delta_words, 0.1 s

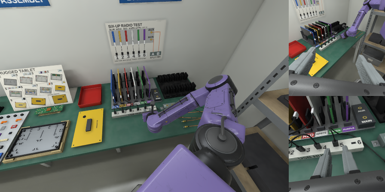R 22 657 476, -16 57 81, 98 -2 20, 27. L -384 347 21, 62 29 73, 72 18 -68, 94. Base. Head -42 47. Camera 1534, 0 73 68, 100 0 0

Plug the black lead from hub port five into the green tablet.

R right 28 up 30 tipnear 18 ccw 4 tipright 8 L right 0 B500500500
